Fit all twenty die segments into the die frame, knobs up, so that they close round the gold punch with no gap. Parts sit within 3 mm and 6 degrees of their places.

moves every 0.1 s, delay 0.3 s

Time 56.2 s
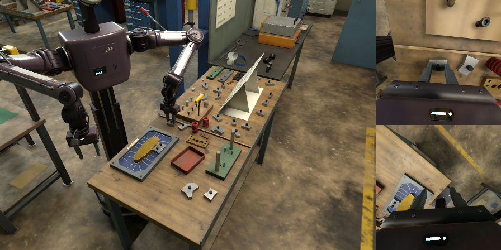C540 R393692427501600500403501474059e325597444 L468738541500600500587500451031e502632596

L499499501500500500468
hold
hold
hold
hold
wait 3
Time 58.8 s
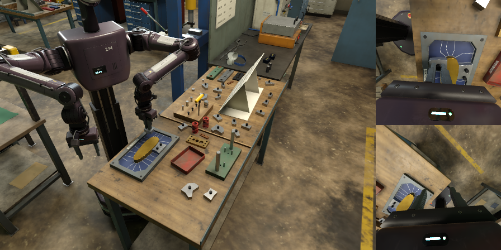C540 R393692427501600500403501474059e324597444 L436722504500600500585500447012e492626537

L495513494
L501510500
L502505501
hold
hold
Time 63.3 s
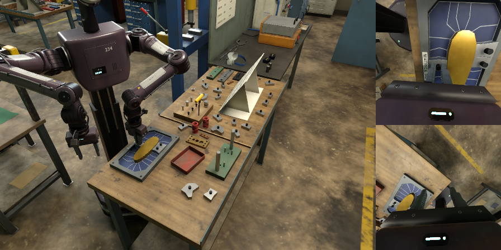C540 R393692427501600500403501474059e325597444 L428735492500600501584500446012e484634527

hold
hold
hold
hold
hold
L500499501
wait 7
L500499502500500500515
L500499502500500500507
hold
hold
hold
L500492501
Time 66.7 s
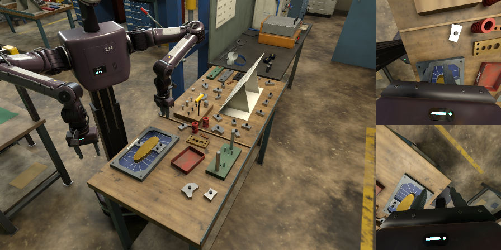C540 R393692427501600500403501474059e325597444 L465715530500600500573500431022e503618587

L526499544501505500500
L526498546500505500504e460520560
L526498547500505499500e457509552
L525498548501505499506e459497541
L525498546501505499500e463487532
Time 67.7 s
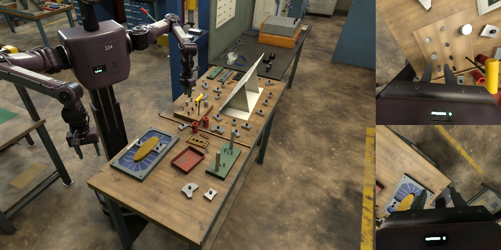C540 R393692427500600500403500474059e325597444 L495714581499600500557500418028e465622644

L529501541500505500500
L531502540500505500500
L533503539500505499500
L535504538501505499500e510501495
L535505538501505500500
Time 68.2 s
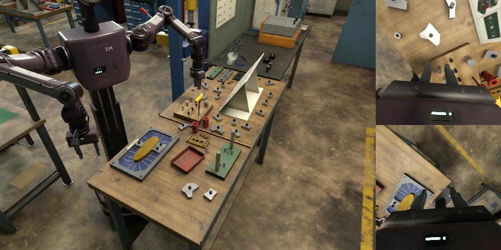C540 R393691427501600500403501474059e325597444 L511715604499600500548500412031e459614646

L535504538500506500500
L534504538500505499500
L533506538500505499500
L533506537500505499500e525510485
L533505536501505499500
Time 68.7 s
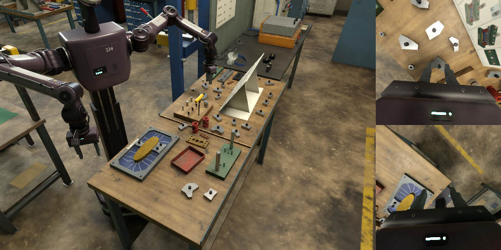C540 R394691427500600500403501474059e325597444 L531718626499600500539500408031e467614641

L534505535501505499500
L535505534500505500500
L529515528500504500500
L522528521501503499500
L513531513
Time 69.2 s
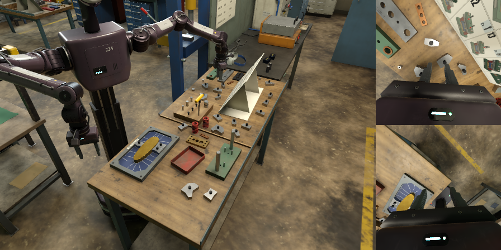C540 R393691427501600500403501474059e325597444 L551721646499600499530500404031e484622629

L503529506
L497523502500500499500
L496515500
L497508499
hold
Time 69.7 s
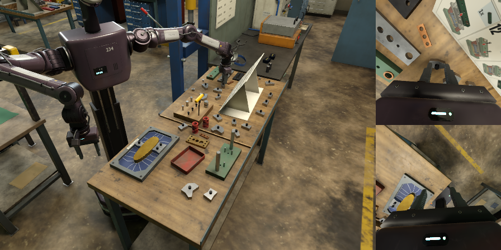C540 R394692427500600500403501474059e324597444 L558737652499600500526500403031e492633618

hold
hold
hold
hold
hold
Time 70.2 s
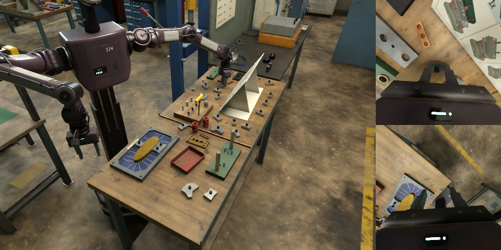C540 R394692427500600500403500474059e324597444 L557739651500600500526500404031e492634618

L498498500
hold
L498498500
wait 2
L496498501
L494498502
L494498501
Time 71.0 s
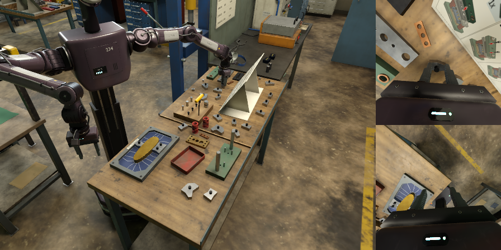C540 R393692427500600500403501474059e324597444 L557739651500600500527500404031e492633618

L495498500
L497498500
hold
hold
hold
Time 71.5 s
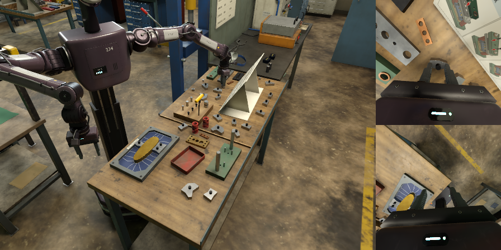C540 R393691427500600500403501474059e324597444 L555738652500600500526500404031e491631620

L498499500500500500469
hold
hold
hold
hold
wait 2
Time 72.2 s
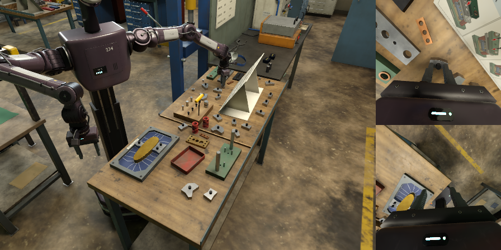C540 R393692427500600500403501474059e324597444 L555738652500600500526500404013e491631620

hold
L500488501
L500476500500499500500
L497462499500498500500
L492454495500497500500
L481463484500496500500
L471478473500496501500
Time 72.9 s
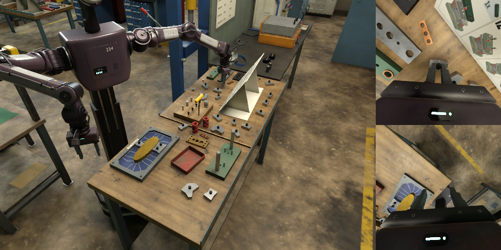C540 R394692427500600500403500474059e324597444 L556732652500600500527500404012e490627622

L466487467499496500500
L465491465499495500500
L464494464500494500500
L463496463500494501500e477495516
L463495463499495500500
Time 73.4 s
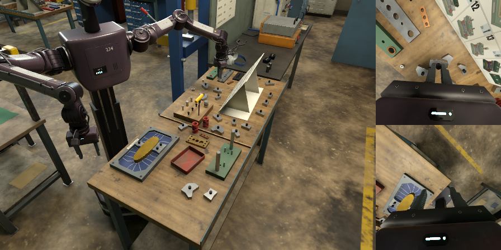C540 R393691427500600500403500474059e325597444 L543717639500600500535500406012e474615637

L464495464499495500500
L462495464499495500500
L461494463499495500500e485501507
L463494463500494501500
L465494463500494501500
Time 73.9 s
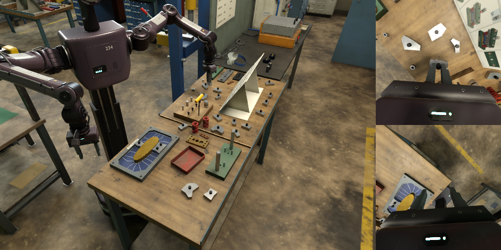C540 R393692427500600500403500474059e325597444 L524715619500600500544500410012e461612644

L467496462500495500500e500504500
L468498460500495500500
L470499458499495501500
L472499455499495500500
L472498455500495500500e527513487
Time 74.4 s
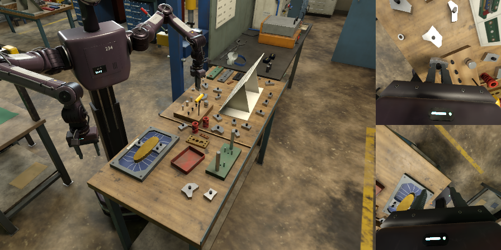C540 R393692427500600500403500474059e325597444 L505713598500600500554500416012e459613646

L471497456500495500500
L471498457500495500500
L471499457500494500500
L471500456499494501500
L472501455499495501500
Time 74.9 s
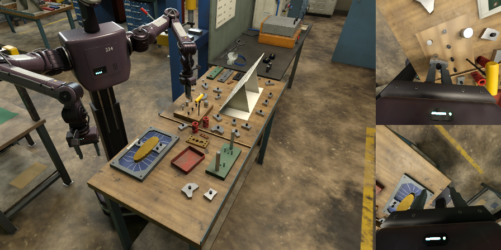C540 R394692427500600500403500474059e325597444 L490713573500600500561500421012e473619638

L472501456500495500500
L473501456500495500500e537518441
L475501456500494500500
L478502455500494500500e525509434
L478502453499495500500e518499431
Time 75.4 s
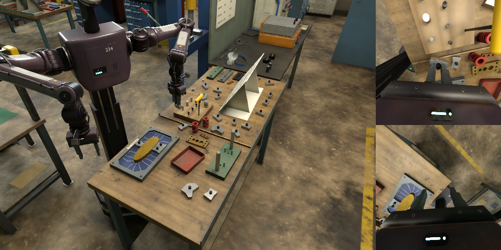C540 R394692427500600500403500474059e325597444 L475714548500600500569500428012e495629613

L481500452499495500500e511490431
Re503498499 L482503453500495500500e504485432
L484504453500495500500e497482435
Re504497499 L483504451499494500500e491479437
L484505450499494500500e486487441
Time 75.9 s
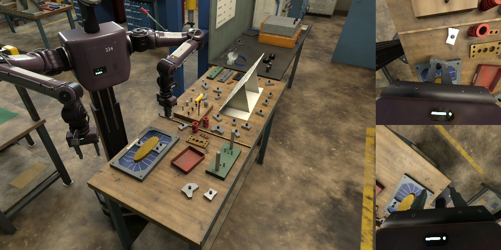C540 R393692427500600500403500474059e324598444 L464716521500600500576500435012e504627576

Re502503500 L484503451500495500500
L482504452499495500500e480503452
Re502504500 L483506455499495500500
L486506455499495500500e476505461
Re503503500 L489513467500495500500
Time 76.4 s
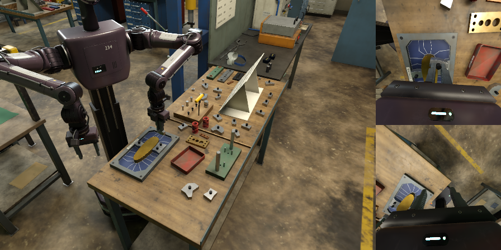C540 R393692427501600500403501474059e325596444 L455719494500600501583500444012e496623545

L494515477499496500500e485510479
L497517490499497500500
L500515499499498500500
L501507501
L500502502
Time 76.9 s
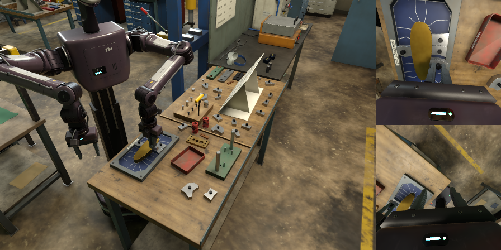C540 R393692427501600500403501474059e324597444 L449725474500600500588500452012e487627530

hold
L500499502
hold
L500499502500499500500
hold
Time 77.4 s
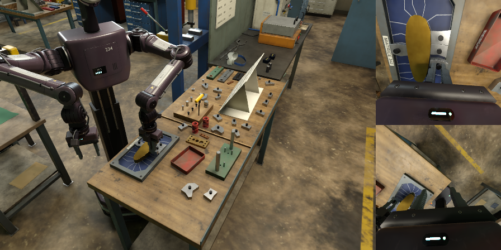C540 R393692427501600500403501474059e324597444 L449728474500600499588499453012e487629530

hold
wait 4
L500500503501501500500
L500501505
L500502504
L500503503
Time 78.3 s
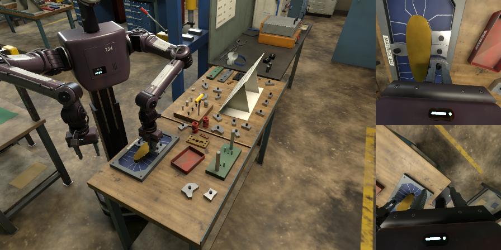C540 R393692427501600500403501474059e324597444 L449729474500600500588500453012e487629530

L500504502
L500503502
L499501502
L499500503
L499501503
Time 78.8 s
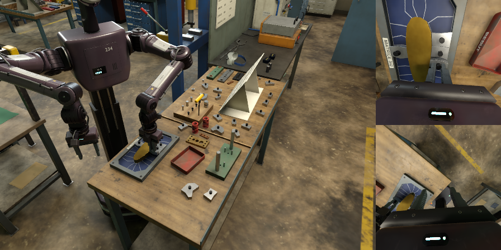C540 R393692427501600500403501474059e324597444 L449731475500600500588500453012e487630530

L499502503
L498503502
L498503502
L499504503
L499504503
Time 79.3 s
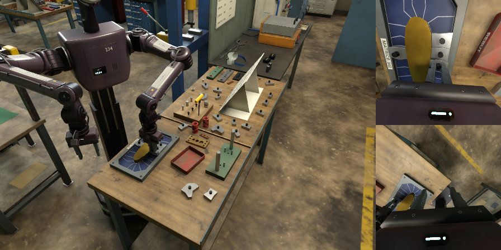C540 R393692427501600500403501474059e324597444 L449732475501600500588499453012e487631530

L499504503
L498503503
hold
hold
hold
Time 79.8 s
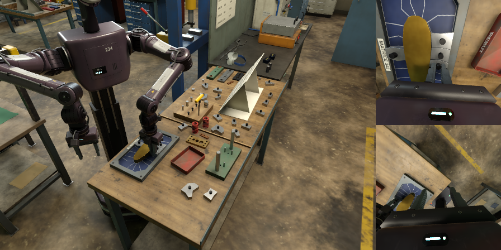C540 R393692427501600500403501474059e324597444 L449734475501600500588499453012e487632530

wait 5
L499500502
hold
L499500501
L499500501
L500500501
L500500501
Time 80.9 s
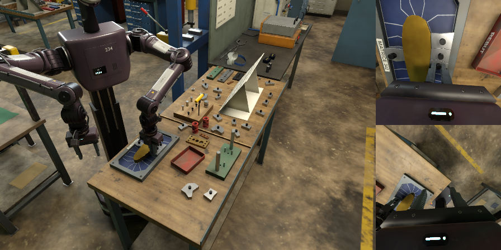C540 R393692427501600500403501474059e324597444 L449735475500600500588500453012e486632530

L500500501
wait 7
L500499501
hold
hold
hold
L500499502500500500514
L500499502500500500507
hold
hold
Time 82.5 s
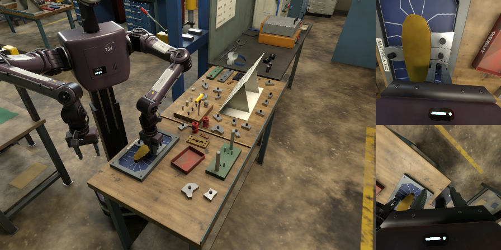C540 R393692427501600500403501474059e324597444 L449735475500600500588500453012e486633529

hold
hold
hold
L500493501
L501484501
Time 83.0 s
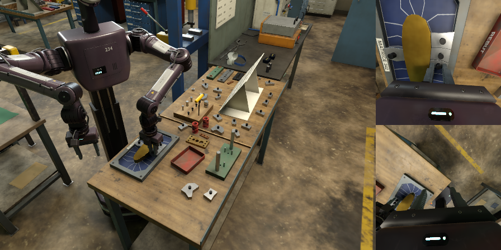C540 R393692427501600500403501474059e324597444 L449735475500600500588500453019e486633529

L503474508
L506467519
L511474533499499500500
L515486544
L516493549500499501500e521493540
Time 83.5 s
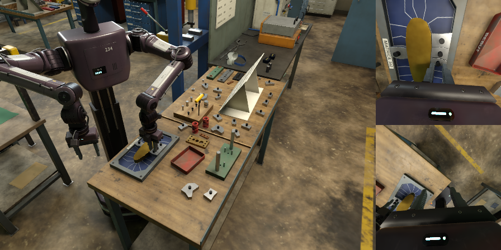C540 R393692427501600500403501474059e324597444 L450727477500600500588500453019e490627534

Re504500499 L516494549501498500500
L514493549e515495544
Re502504500 L513492549501499500504
L514489548
L516492547500499500503
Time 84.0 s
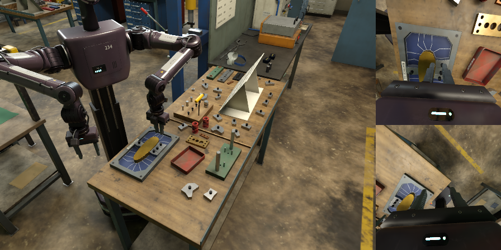C540 R393692427500600500403501474059e324598444 L458720501500600500589500455019e501624557

L518495548
L520494547500499500505
L521495546501498500500
L522496546501498500505
L524496546
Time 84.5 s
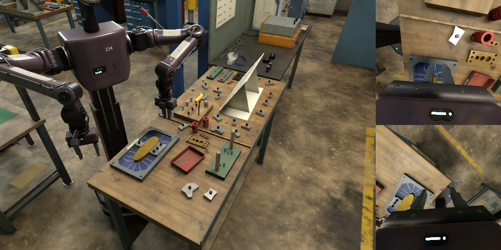C540 R393692427501600500403501474059e325597444 L467715527500600499590500456019e503623590

L525497546500499500500
L525498545
L524498543501499500503
L524499543501498500500e464496536
Re503500500 L523500545e464484531
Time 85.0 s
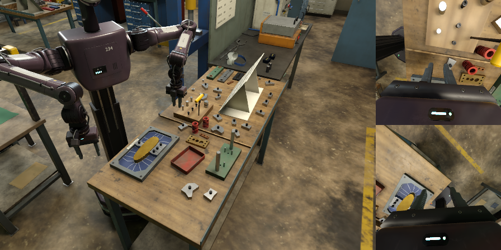C540 R393691427501600500403501474059e325597444 L480714553499600499591500459026e486629627

L523500545500499499500e468476524
Re501503500 L522500545500499499503e472474517
L525499543500499499500e479470510
L528499543
L531499540500498499500
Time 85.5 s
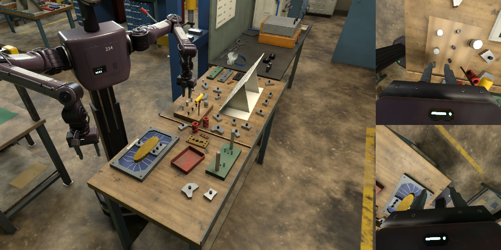C540 R394691427500600500403501474059e325596444 L494713577499600500592501461032e466620643

L531502539
L530504539500499500500
L529504539500499500500
L531505537
L533507535500498499500
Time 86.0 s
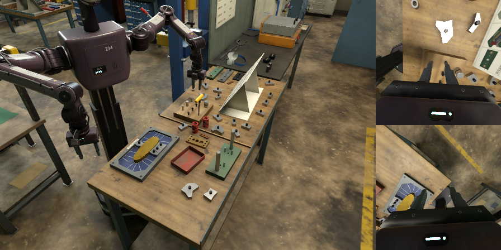C540 R393692427500600500403501474059e325597444 L510714601500600500593500463032e460613645

L535507534e517507491
L536506533
L535506532501499500500
L534507532501498500500
L528517526
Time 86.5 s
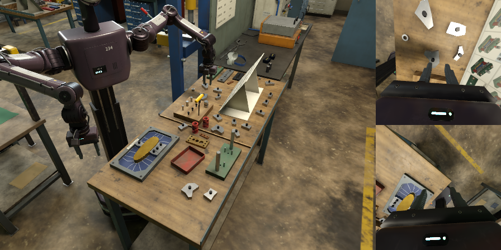C540 R393692427500600500403500474059e325598444 L529718621500600499594500465032e468615641

L520530518
L510534510
L503530504
L498522501
L496514501
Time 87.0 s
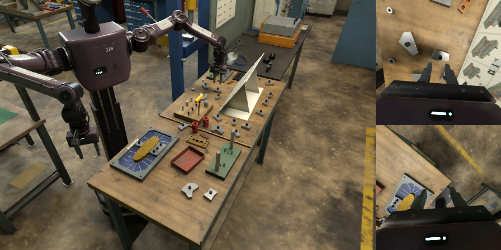C540 R394691427500600500403501474059e325597444 L545729634499600500594501467032e481621631

L497507501
hold
hold
hold
hold
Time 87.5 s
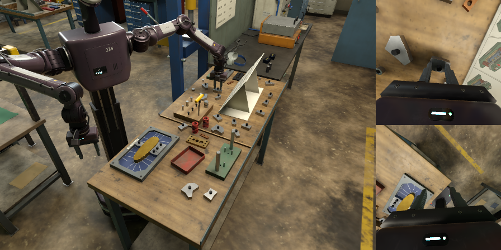C540 R393691427501600500403501474059e324597444 L545739635499600500594501467032e484623629

L498499500500500499468
hold
hold
L499499500
hold
hold
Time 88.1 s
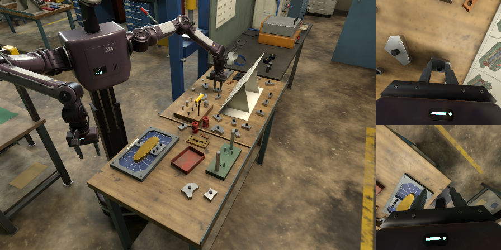C540 R393692427500600500403501474059e325597444 L545739635500600500594500467018e483623630

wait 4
L500500500
hold
hold
L499490500500502500500
L499477500500504500500
L496462499500507500500
L492453494500511500500e483487515
